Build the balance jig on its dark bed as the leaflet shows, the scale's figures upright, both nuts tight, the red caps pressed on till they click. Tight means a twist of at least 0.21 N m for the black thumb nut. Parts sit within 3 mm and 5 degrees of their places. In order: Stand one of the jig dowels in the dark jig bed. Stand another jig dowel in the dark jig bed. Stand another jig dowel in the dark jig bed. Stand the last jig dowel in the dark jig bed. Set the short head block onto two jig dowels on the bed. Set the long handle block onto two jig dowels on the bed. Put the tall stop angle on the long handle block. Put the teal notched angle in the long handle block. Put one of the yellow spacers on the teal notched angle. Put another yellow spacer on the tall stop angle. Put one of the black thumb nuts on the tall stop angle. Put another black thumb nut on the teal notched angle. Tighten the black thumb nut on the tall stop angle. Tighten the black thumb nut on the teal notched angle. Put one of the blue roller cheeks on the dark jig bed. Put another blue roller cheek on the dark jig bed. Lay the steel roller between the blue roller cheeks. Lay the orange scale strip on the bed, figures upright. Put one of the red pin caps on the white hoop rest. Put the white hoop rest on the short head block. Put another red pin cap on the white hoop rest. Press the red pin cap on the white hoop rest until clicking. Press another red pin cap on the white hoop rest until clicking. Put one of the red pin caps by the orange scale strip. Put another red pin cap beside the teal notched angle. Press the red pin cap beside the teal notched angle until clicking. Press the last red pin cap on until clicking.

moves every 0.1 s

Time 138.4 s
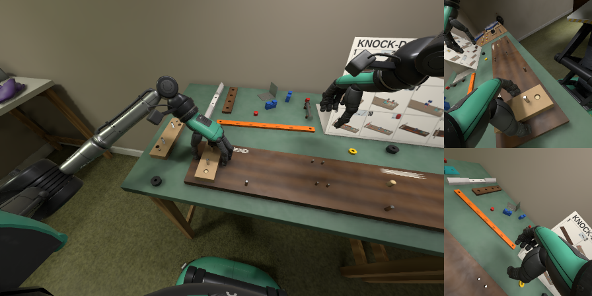C550 R570571334501600500495500600052t515513624i521580625m504580625r488581622l472583610e621533241 L487599320498598478402503520075t515499624i524409625m507408625r490461563l478461558e406575285 E512542

Lr500499502
hold
hold
L500490499i500499500r500499501
L500480500m500499500r500499501
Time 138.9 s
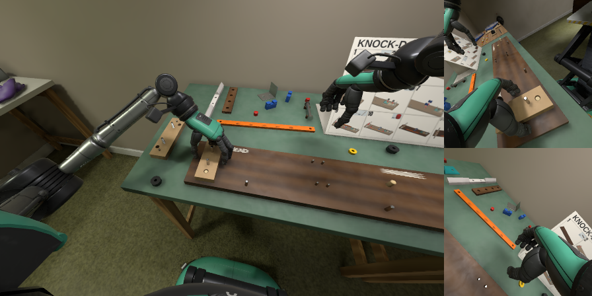C550 R570571334501600500495500600052t515513624i521580625m504580625r488581622l472583610e621533241 L487596320498598478402503520075t515499624i524408625m507408625r490460565l479461559e406575285 E512542

L498471502i500499500
L494468505500501501500t500501500i500499500
L484474512502501500500
L474485519504500500500
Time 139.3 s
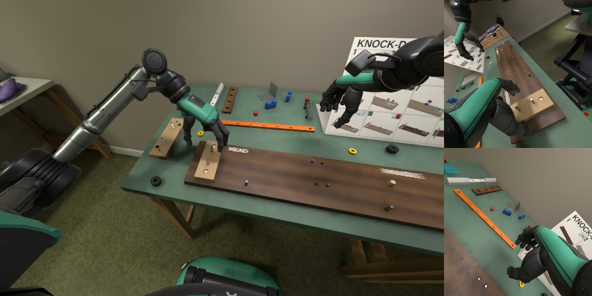C549 R570571334501600500495500600052t515513624i521580625m504580625r488581622l472583610e621533241 L482585324498598481402502521077t515499624i524407625m507407625r490460566l479461559e406571288 E512542

L467494524505500500500
L466498526505500500500i500499500m500499500
L466500525505500500500
L466500525505500500500
